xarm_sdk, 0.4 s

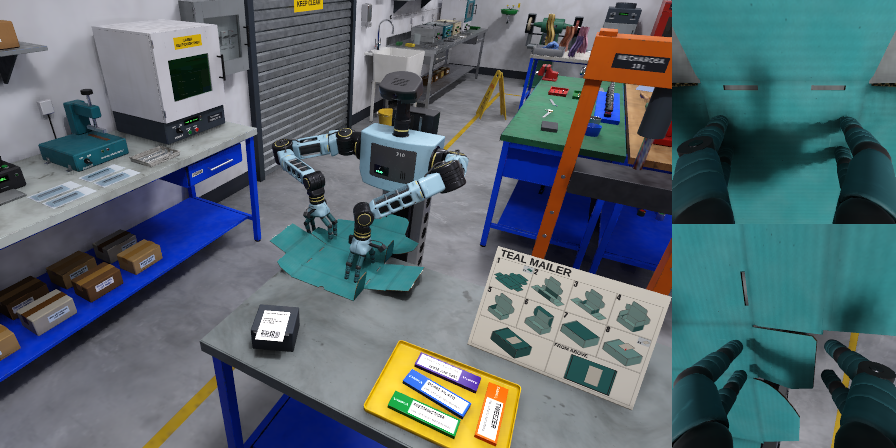R 386 -167 25, 1 17 -99, -1 -99 -17, 84, tips 19 -50 131, 19 50 131, -19 50 131, -19 -51 131. L 504 68 15, 0 0 -100, 100 0 0, 112, tips 18 66 131, 19 -66 131, -19 -66 131, -19 66 131. Base. Camera 1651 610 950, -75 -42 -51, -50 86 2
right.set_servo_cartesian([385.6, -166.9, 25.4, -170.1, -0.2, -0.5])
right.set_gripper_position(642)
right.move_thumb(18.9, -50.5, 131.3)
right.move_index(18.6, 50.1, 131.3)
right.move_middle(-18.6, 50.5, 131.3)
right.move_ring(-18.6, -50.5, 131.1)
left.set_servo_cartesian([503.8, 68.3, 15.2, -179.8, 0.0, 89.8])
left.set_gripper_position(850)
left.move_thumb(18.4, 66.2, 130.8)
left.move_index(18.6, -66.3, 131.1)
left.move_middle(-18.6, -66.0, 131.3)
left.move_ring(-18.6, 66.4, 131.1)
base.move(0.0, 0.0, 0.0)

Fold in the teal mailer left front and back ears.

right.set_servo_cartesian([385.6, -129.7, 42.5, -170.1, -0.3, -0.5])
right.set_gripper_position(643)
right.move_thumb(18.9, -50.7, 131.2)
right.move_index(18.6, 50.2, 131.0)
right.move_middle(-18.6, 50.9, 131.2)
right.move_ring(-18.6, -50.6, 131.0)
left.set_servo_cartesian([503.7, 68.5, 10.5, -179.8, 0.0, 89.7])
left.move_thumb(18.4, 65.9, 130.9)
left.move_index(18.6, -65.5, 131.2)
left.move_middle(-18.6, -65.8, 131.4)
left.move_ring(-18.6, 65.9, 131.4)
base.move(-0.1, 0.0, 0.0)
